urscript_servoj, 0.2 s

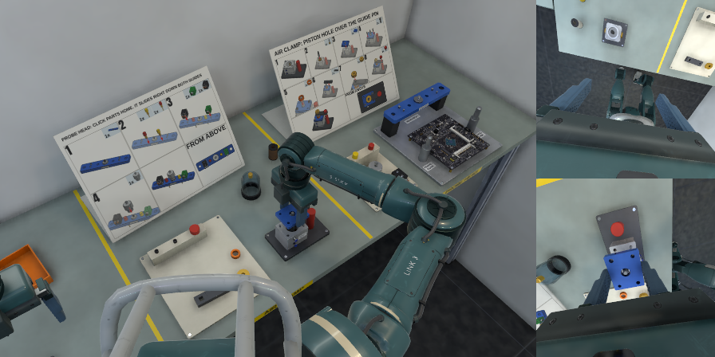R joints 89 74 -91 95 -90 88 -69, 440 -431 963, 0 0 -100, -100 -1 0, 51. L joints 125 39 -87 108 -56 104 -106, 354 137 1202, 0 0 -100, 0 -100 0, 110. Torso joints 407. Base. Camera -74 -2 1860, 54 -37 -76, -57 -82 0
servoj([1.5559, 1.2932, -1.5858, 1.6642, -1.5734, 1.5438, -1.2116]) # right
rq_move(136) # right
servoj([2.1753, 0.6855, -1.5231, 1.8865, -0.9782, 1.8150, -1.8529]) # left
rq_move(0) # left
set_torso([0.407])
set_base([0.000, 0.000, 0.0000])

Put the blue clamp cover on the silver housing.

servoj([1.5457, 1.2938, -1.5892, 1.6647, -1.5775, 1.5292, -1.2115]) # right
rq_move(158) # right
